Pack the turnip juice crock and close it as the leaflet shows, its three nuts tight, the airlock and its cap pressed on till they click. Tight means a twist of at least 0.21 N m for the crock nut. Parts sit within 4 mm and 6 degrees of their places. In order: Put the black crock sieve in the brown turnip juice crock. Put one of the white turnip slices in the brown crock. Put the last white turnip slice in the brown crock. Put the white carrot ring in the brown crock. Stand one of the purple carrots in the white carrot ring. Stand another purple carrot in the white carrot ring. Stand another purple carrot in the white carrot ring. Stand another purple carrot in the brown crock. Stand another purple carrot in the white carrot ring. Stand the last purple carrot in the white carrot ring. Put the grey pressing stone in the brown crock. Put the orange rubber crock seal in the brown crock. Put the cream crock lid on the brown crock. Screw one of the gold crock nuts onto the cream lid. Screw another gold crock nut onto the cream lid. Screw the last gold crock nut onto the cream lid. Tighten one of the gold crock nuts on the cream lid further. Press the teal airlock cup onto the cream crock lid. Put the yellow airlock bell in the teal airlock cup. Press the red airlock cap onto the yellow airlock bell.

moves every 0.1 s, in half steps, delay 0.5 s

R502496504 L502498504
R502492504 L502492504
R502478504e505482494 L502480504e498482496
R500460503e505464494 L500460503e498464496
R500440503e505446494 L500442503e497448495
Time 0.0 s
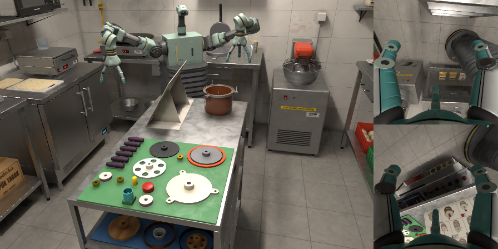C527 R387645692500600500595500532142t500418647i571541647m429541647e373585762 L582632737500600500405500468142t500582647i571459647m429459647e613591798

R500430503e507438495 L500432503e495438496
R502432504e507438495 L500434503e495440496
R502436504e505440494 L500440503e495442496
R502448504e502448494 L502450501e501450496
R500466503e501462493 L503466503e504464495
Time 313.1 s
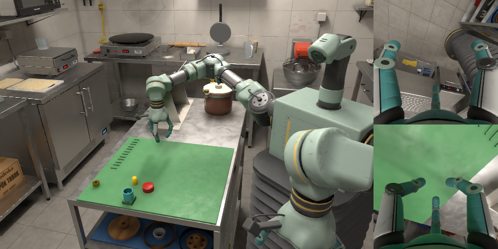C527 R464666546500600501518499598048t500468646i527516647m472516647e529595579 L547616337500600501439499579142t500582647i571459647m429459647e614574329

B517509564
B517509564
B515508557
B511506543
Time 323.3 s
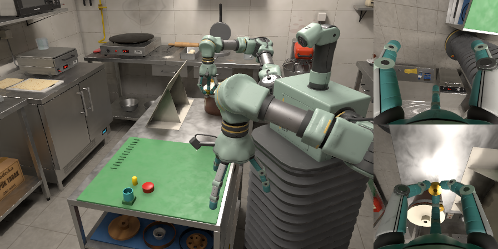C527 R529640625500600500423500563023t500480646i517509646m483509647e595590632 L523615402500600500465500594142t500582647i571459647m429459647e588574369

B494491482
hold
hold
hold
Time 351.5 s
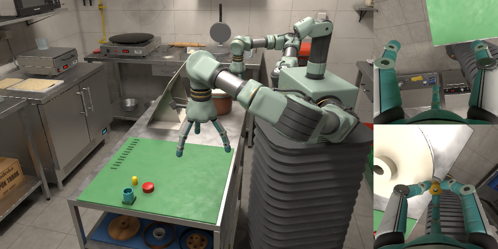C527 R568651662500600500594500465022t500481645i516508645m484510645e639590656 L509615447500600500488500599142t500582647i571459647m429459647e562574404

R504494498500534500500
R504494498500534500500
R504494498500534500500
R504494498500534500500
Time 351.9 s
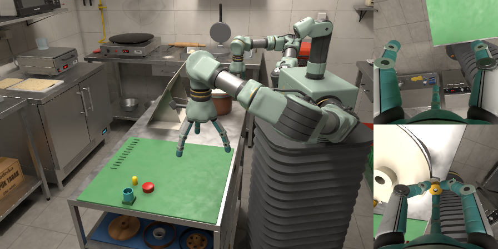C527 R568651662500600500585500447022t500481645i516508645m484510645e639592656 L509615447500600500488500599142t500582647i571459647m429459647e562574404

R503494497500536500500
R503494497500536500500
R503494497500534500500e493512505
R503494497500534500500
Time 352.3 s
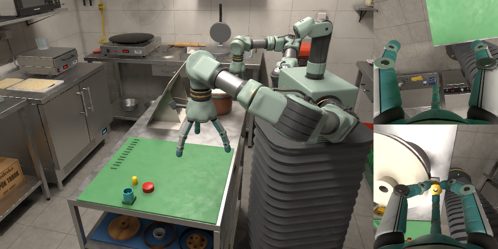C527 R568651662500600500573500432022t500481645i516508645m484510645e639593656 L509615447500600500488500599142t500582647i571459647m429459647e562574404

R503494497500534500500
R503494497500534500500
R503494497500534500500i469486478m527479478
R504494498500534500500
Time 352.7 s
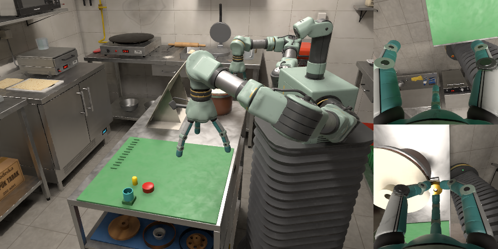C527 R568651662500600500558500419022t500481645i517508645m484510645e639594656 L509615447500600500488500599142t500582647i571459647m429459647e562574404

R504494498500536500500
R504494498500536500500
R504494498500536500500
R504494498500534500500
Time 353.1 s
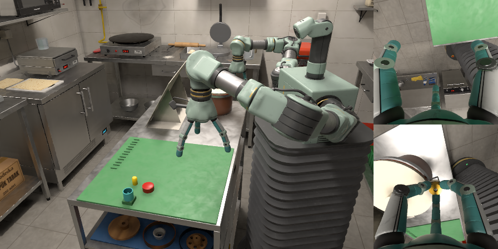C527 R568651662500600500542500409022t500481645i517508645m484510645e639595657 L509615447500600500488500599142t500582647i571459647m429459647e562574404

R504494498500534500500e496516505
R504494498500534500500
R504494498500534500500
R504494498500528500500m526478478
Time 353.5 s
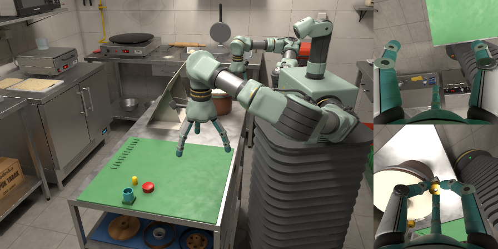C527 R568651662500600500523500403021t500481645i517508645m484510645e639596657 L509615447500600500488500599142t500582647i571459647m429459647e562574404

R503494497500522500500
R503494497500516500500
R504494498500514500500
R504494498502512501500
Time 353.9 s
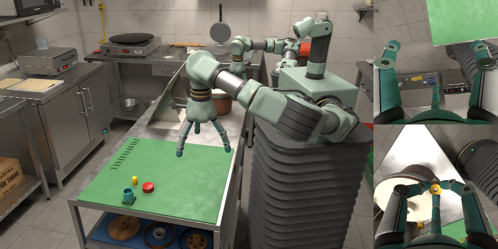C527 R568651662500600500505500400021t500481645i517508645m484510645e639598657 L509615447500600500488500599142t500582647i571459647m429459647e562574404

R504494498502512501500
R504494498500512500500i469487478m526477478
R504494498500512500500
R504494498500512500500
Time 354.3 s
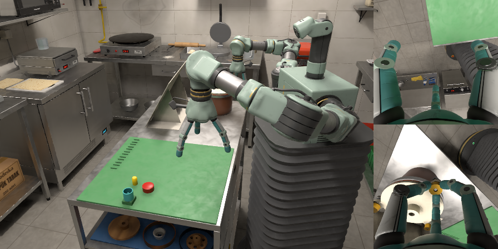C527 R568651662500600500491500400021t500481645i517508645m484510645e639599658 L509615447500600500488500599142t500582647i571459647m429459647e562574404

R504494498500512500500
R504494498500512500500
R504494498500512500500i468488479m525476478
hold
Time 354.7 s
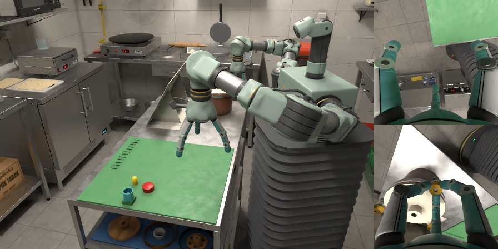C527 R568651662500600500485500401021t500481645i517508645m484510645e639599658 L509615447500600500488500599142t500582647i571459647m429459647e562574404

R504494498500506500500
hold
hold
R504494498500512500500
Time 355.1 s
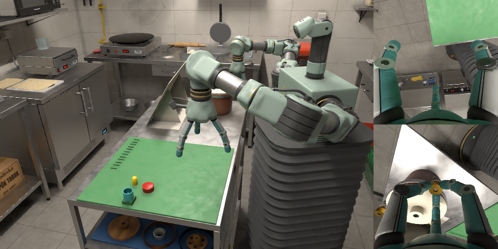C527 R568651662500600500479500402021t500481645i517508645m484510645e639600658 L509615447500600500488500599142t500582647i571459647m429459647e562574404

R504494498500524500500
R504494498500532500500
R504496498500536500500
R504496498500536500500
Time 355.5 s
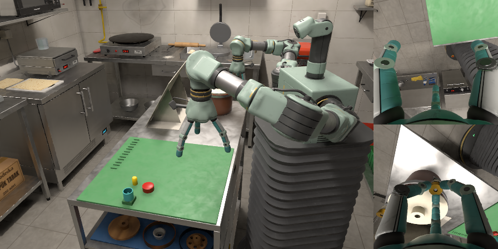C527 R568651662500600500475500403021t500481645i517508645m484510645e639600658 L509615447500600500488500599142t500582647i571459647m429459647e562574404

R504496498500536500500
R504496498500536500500
R504496498500536500500
R504496498500530500500
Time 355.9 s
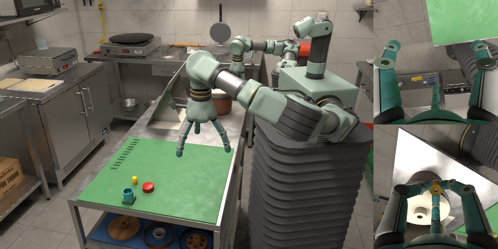C527 R568651662500600500466500406021t500481645i517508645m484510645e639600658 L509615447500600500488500599142t500582647i571459647m429459647e562574404

R505496497500522500500i467490478
R503496497500496500500
hold
Rm525475477
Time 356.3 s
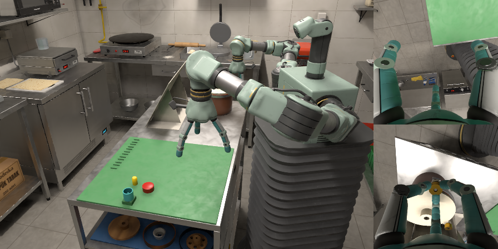C527 R568651662500600500449500414021t500481645i517508645m484510645e639601658 L509615447500600500488500599142t500582647i571459647m429459647e562574404

hold
hold
Rt500518490i476491486m520482485
Rt500505498i492498497m506494497
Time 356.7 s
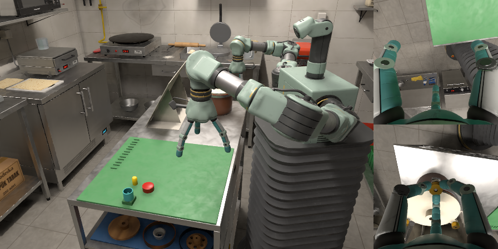C527 R568651662500600500439500420021t500481645i517507645m484510645e639602658 L509615447500600500488500599142t500582647i571459647m429459647e562574404

Rt500499500i501500500m499500500
Rt500498500i501502500m498501500
R503498500t500497500i502502500m497501500
Rt500496500i504503500m496501500
Rt500493500i506505500m493503500
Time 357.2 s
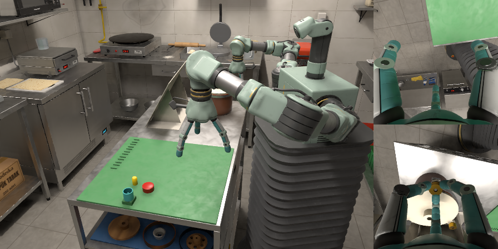C527 R568651662500600500444500417022t500481645i517508645m484510645e638601658 L509615447500600500488500599142t500582647i571459647m429459647e562574404

Rt500494501i505505501m494503501
Ri504504501
Rt500498501
hold
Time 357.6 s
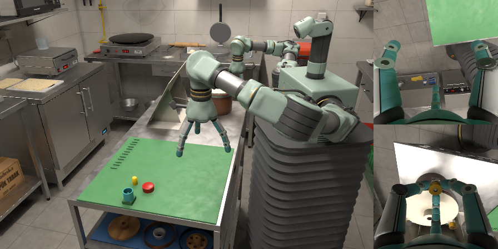C527 R569651662500600500443500418028t500477645i519509646m481512645e638601658 L509615447500600500488500599142t500582647i571459647m429459647e562574404

hold
R501490498
R499470502
R493452505500490500500
R483450517500456500500
